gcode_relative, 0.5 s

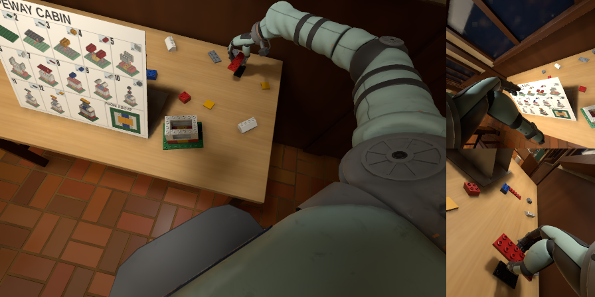R 618 -418 774, 0 -1 -100, 85 53 -1, 27, tips 13 19 104, 17 58 105, 3 58 105. L 467 2 1179, 0 0 -100, -100 0 0, 81, tips 13 10 103, 18 -89 104, 3 -90 105. Base. Head -30 55. Camera 158 -38 1276, 32 -29 -90, -49 -87 10

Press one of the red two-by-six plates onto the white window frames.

T1 G91 G1 X-9.2 Y46.3 Z29.8 A0.3 B-0.1 C-9.0 S12.1
